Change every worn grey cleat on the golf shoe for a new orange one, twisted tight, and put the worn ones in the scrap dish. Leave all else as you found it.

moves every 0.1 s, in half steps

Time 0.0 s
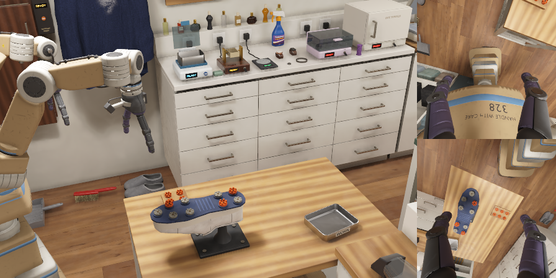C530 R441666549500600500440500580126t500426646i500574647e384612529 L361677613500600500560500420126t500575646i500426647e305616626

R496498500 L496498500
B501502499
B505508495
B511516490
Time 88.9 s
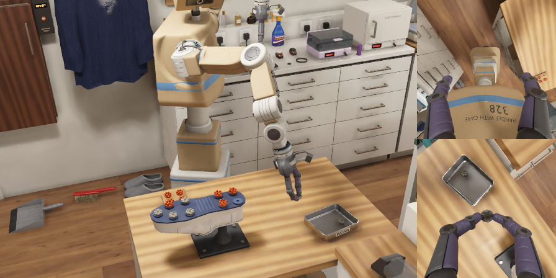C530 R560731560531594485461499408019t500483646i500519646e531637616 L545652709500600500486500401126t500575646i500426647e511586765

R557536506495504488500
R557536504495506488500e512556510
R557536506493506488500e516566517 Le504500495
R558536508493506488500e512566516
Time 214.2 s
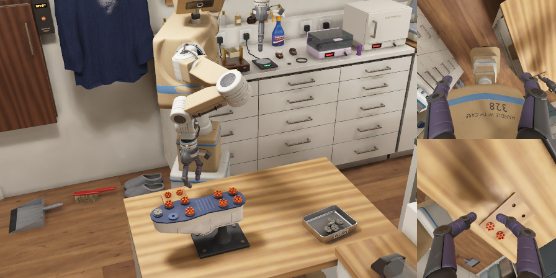C530 R470747608504600497449500414036t500473646i500526647e509650592 L545652709500600501486501401126t500575646i500426647e510588764

R433510522504502507500
R445522517505500506500
R461532514503500503500
R479538508
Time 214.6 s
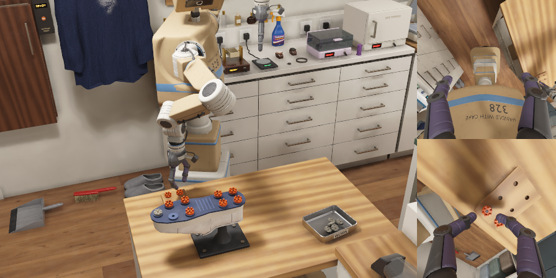C530 R458752612501600500448501414036t500473646i500526647e497655586 L545652709500600500486500401126t500575646i500426647e511587764

R493534504
R499516504
hold
R499498502
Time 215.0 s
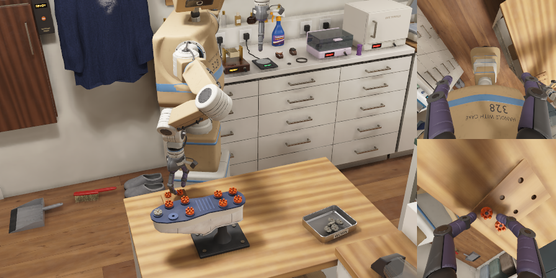C530 R458757612500600500448500414036t500473646i500526647e495658586 L545652709500600500486500401126t500575646i500426647e511587764

hold
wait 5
R499498504
hold
hold
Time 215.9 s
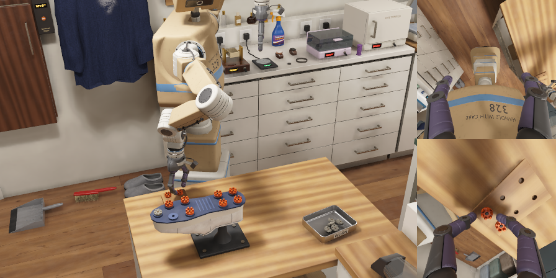C530 R458757612500600500448500414036t500473646i500526647e495658586 L545652709500600500486500401126t500575646i500426647e511587764

hold
R499502504499508502500
R499508504500514500500
R498510501500516500500
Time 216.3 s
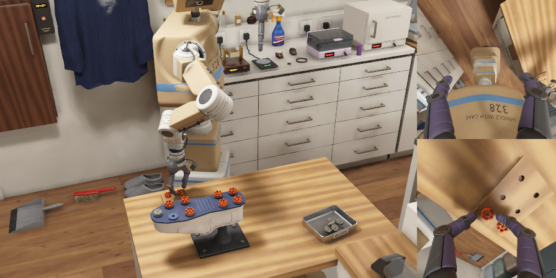C530 R458759613500600500443500418036t500473646i500526647e495659586 L545652709500600500486500401126t500575646i500426647e511587764

R498508501500516500500
R498504501500510500500
hold
hold
Rt500505500i500495500
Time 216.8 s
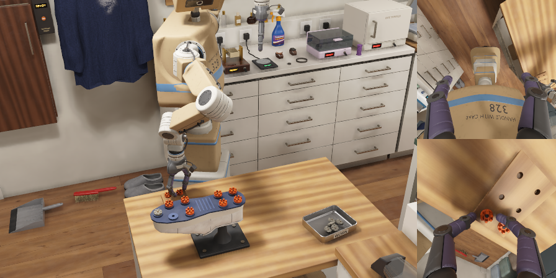C530 R458760612500600501438500422036t500473646i500526646e495660586 L545652709500600500486500401126t500575646i500426647e511587764

hold
Rt500505500
Rt500505500i500495500
Rt500505500i500495500
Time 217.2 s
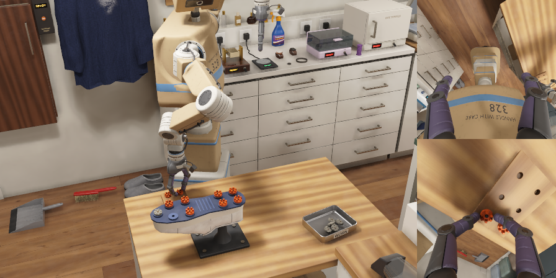C530 R458760612500600501438500422023t500480646i500520646e495660586 L545652709500600500486500401126t500575646i500426647e511587764

Rt500505500
Rt500503499i500495499
Rt500510496i500484494
Rt500516492i500474488
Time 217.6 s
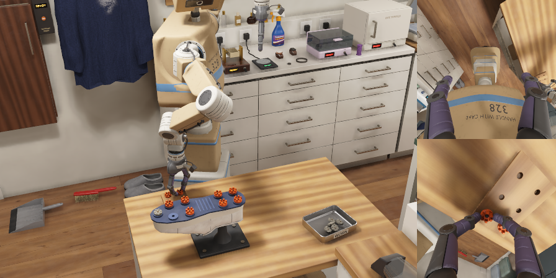C530 R458760612500600501438500422020t500482646i500519646e495660586 L545652709500600500486500401126t500575646i500426647e511587764

Rt500518492i500472487
Rt500519492i500472487
Rt500518492
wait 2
R499480504
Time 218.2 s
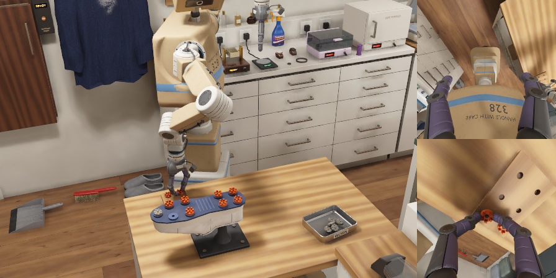C530 R458760612500600501438500422018t500483645i500518646e495660586 L545652709500600500486500401126t500575646i500426647e511587764

R499462504
R499444502
R500434500
R501446496e508452502
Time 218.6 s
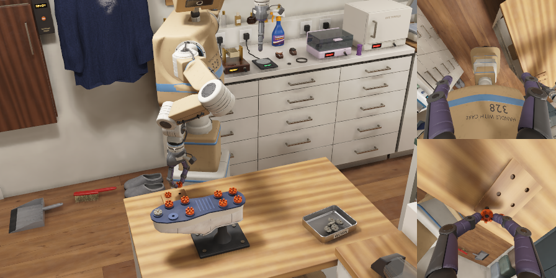C530 R458750612500600501438500422018t500483645i500518646e498654587 L545652709500600500486501401126t500575646i500426647e511587764

R501462490e492436498 Le499502496
R500472485e470414496
R499476487500498500500e450400500
R499474489e434394506
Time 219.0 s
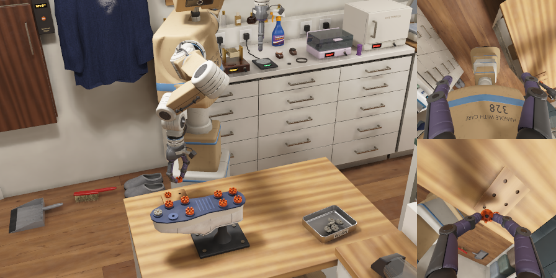C530 R459743609500600501439501421018t500483645i500518646e491636586 L545652709500600500486500401126t500575646i500426647e511587764

R502464480e463408521
R503450461500498500500
R504444451499496502500
R507442448500494500500
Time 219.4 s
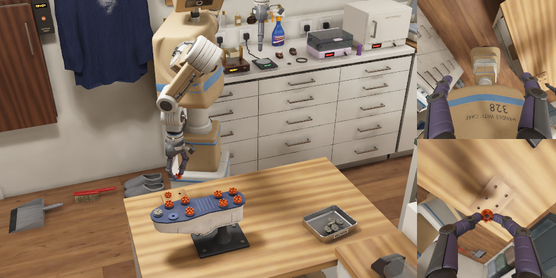C530 R459734601500600500440500420018t500483645i500518646e490619592 L545652709500600500486500401126t500575646i500426647e510588764

R507442448500494500500
R505444447
R503448445500496500500
R503454445500494500500e502474521
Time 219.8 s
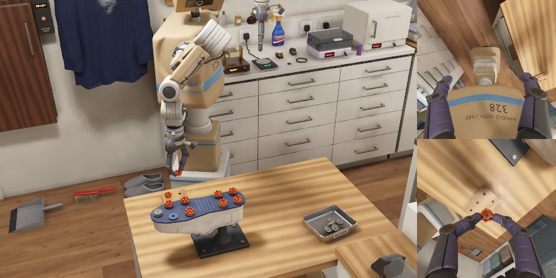C530 R460722589499600501443500418018t500483645i500518646e496610600 L545652709500600500486500401126t500575646i500426647e510587764

R503458440498494499500
R498462433498494499500
R497468432
R494468434500496500500
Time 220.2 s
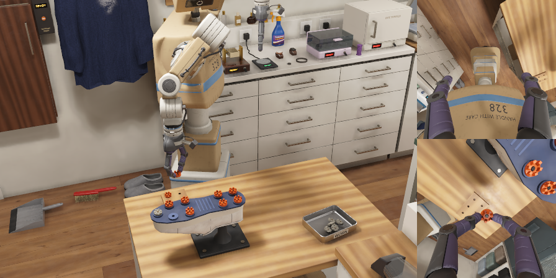C530 R461714575500600501446500416018t500483645i500518646e494607601 L545652709500600500486500401126t500575646i500426647e510587764

R495468432500494500500
R497472432498494499500
R497478430498494499500
R498488427
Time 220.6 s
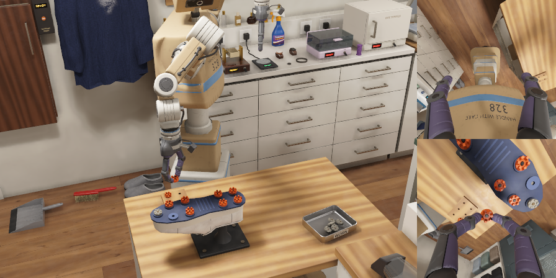C530 R460709559499600501450500414018t500483645i500518646e489609598 L545652709500600500486500401126t500575646i500426647e510587765

R498496429498498499500
R500500429498496499500e454526472
R500500429
R498500429498498499500
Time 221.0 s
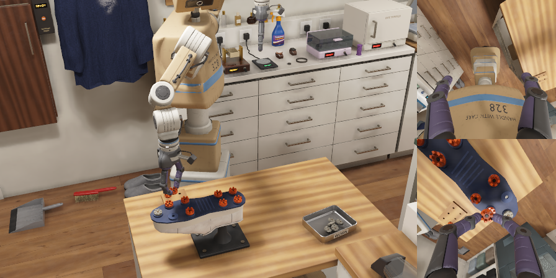C530 R460709542500600501451501413018t500483645i500518646e480614592 L545652709500600500486500401126t500575646i500426647e510588765

R497510437498498499500
R498522448
R499530468
R501532490
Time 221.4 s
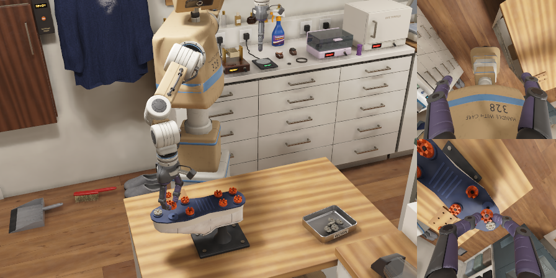C530 R460714531500600501452501412018t500483645i500518646e472625587 L545652709500600500486500401126t500575646i500426647e510587765

R499520502
R498506506
hold
hold
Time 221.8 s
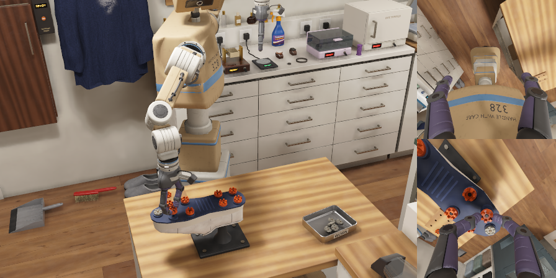C530 R460717530500600501452500412018t500483645i500518646e473626586 L545652709500600500486500401126t500575646i500426647e510587765

hold
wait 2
R497498503
R498502501
R498506501
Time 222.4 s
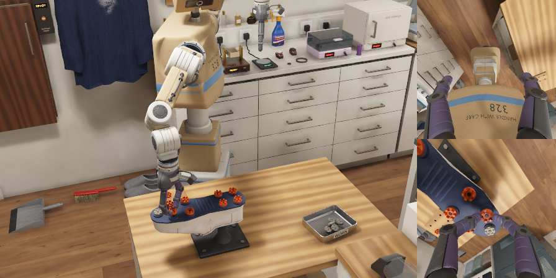C530 R460718530500600501452500412018t500483645i500518646e472627586 L545652709500600500486500401126t500575646i500426647e510587765

R499508504
R499506504
R499504504
R499502504
